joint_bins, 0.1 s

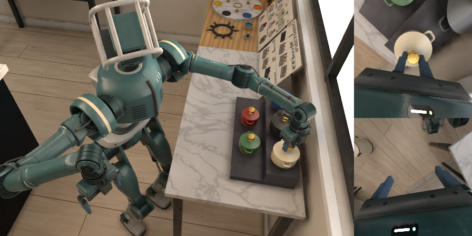R joints 52 92 -18 126 -68 116 -140, 274 -381 325, 0 0 -100, 0 100 0, 110. L joints 84 26 -70 45 74 -98 -8, 627 281 187, 1 0 -100, 42 91 1, 31. Torso joints 403. Base. Camera 737 -598 1216, -41 52 -75, 78 63 1

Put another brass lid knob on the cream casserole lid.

127 123 134 126 128 134 130 255 132 128 123 127 133 127 91 2 125 128 128 128
